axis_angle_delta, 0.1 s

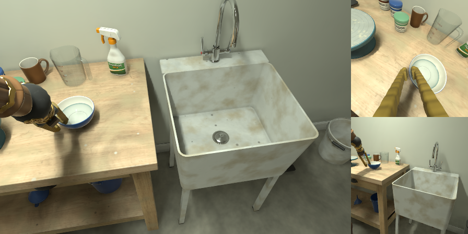R 510 438 936, 26 49 -83, 96 -9 25, 14. Camera 297 -242 1626, 53 38 -76, 58 -81 0

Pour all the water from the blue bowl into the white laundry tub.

position: 0.0 0.0 0.0; rotation: 0.58 -0.79 -0.18 0.1; gripper: 0.0
